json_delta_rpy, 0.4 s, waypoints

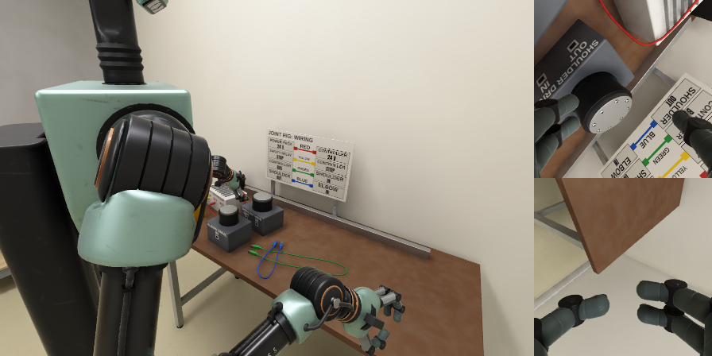R 471 -310 235, 78 -14 -61, 62 24 75, 23, tips 0 -20 129, 12 19 131, -12 20 131. L 463 484 217, 64 37 -68, 23 74 63, 90, tips 0 57 146, 12 -50 147, -12 -50 147. Base. Camera 58 -528 717, 42 82 -38, 89 -45 2

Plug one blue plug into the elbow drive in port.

{"right": {"rotation": {"roll": 0.6, "pitch": 0.1, "yaw": 0.0}, "thumb": {"thumb_x": 0.0, "thumb_y": 0.9, "thumb_z": 0.4}, "index": {"index_x": 0.0, "index_y": -0.1, "index_z": 0.1}, "middle": {"middle_x": 0.0, "middle_y": 0.4, "middle_z": 0.2}}, "left": {"position": {"x": 1.7, "y": -1.2, "z": -17.7}, "rotation": {"roll": -11.6, "pitch": 1.5, "yaw": 7.2}, "grip": 0.47, "thumb": {"thumb_x": 0.0, "thumb_y": -13.2, "thumb_z": -0.1}, "index": {"index_x": 0.0, "index_y": 19.9, "index_z": -0.1}, "middle": {"middle_x": 0.0, "middle_y": 19.9, "middle_z": -0.1}}, "base": {"forward": 0.0, "left": -0.5, "turn_left": 0.0}}
